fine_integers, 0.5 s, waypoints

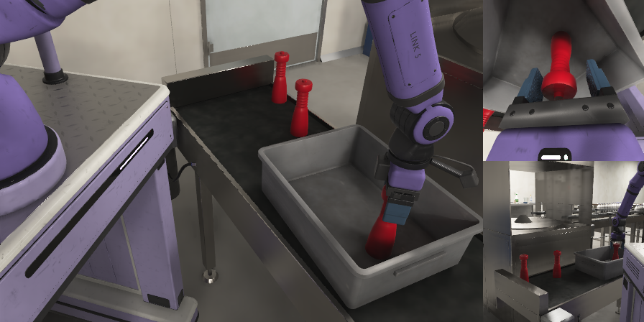R 823 209 145, 0 0 -100, 0 -100 0, 71. Camera 698 -404 654, -22 77 -60, 96 28 0
82308,20865,14544,-31403,-24,-5,7150

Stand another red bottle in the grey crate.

82329,20867,15247,-31424,-8,25,9400
